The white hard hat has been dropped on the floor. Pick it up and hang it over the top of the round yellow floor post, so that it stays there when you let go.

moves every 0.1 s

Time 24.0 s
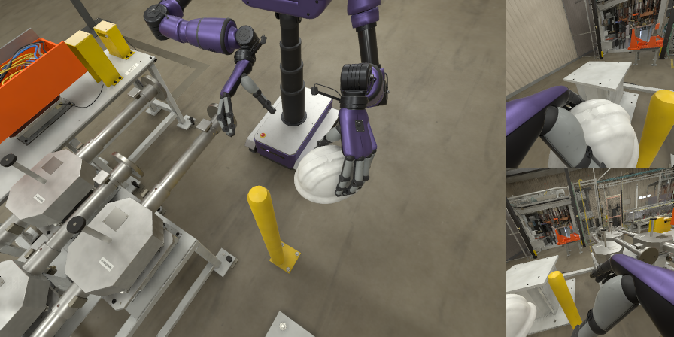C557 R467711441536569437415496448168t526482716i537682718m507683719r478684713l451681680e368658566 L537722382464592488472501596168t527523714i537321719m507320720r478327713l452333687e609743495

R508521487 L473450492499503502500
R507519489500500501500 L475454493t497484503i500515504r501503501
R506516492 L478458494498501501500
R505512494500500500500 L481463496
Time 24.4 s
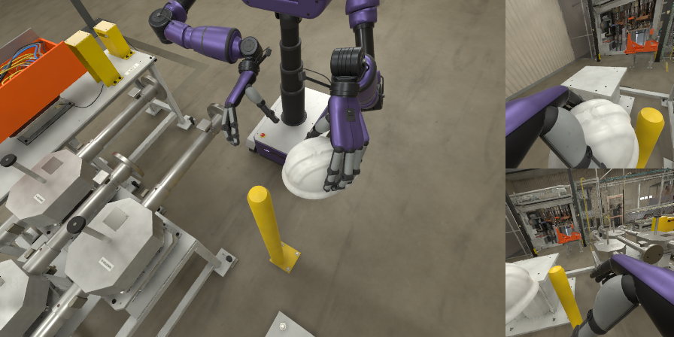C557 R469720436535570438415496447168t526482716i537682718m507683719r478684713l451681680e373662564 L527703379464592488474502596168t526524714i537321719m507321720r478328714l452333687e597732480

R503506497 L484470497
L488476498499501502500t499483503r500501500
R500498501500501501500 L493486500
hold
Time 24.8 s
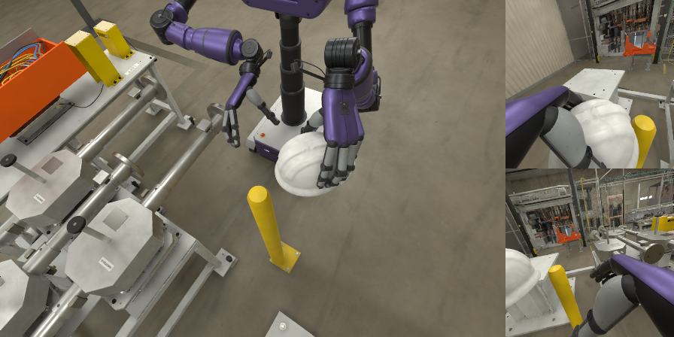C557 R469721435534570438415495448168t526482716i537682718m507683719r478684713l451681680e374663563 L522696378463592488475502597168t526523714i537321719m507320720r478327714l452333687e591726473

hold
L502498501
hold
hold
R502498502
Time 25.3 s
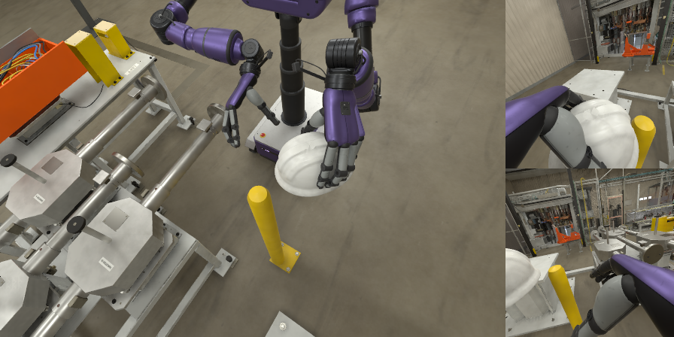C557 R469721435534570438415495448168t526482716i537682718m507683719r478684713l451681680e374663563 L522696377462592488475502597168t526523714i537321719m507320720r478327714l452333687e592726474

R502497503 L501497502
hold
hold
L501498502
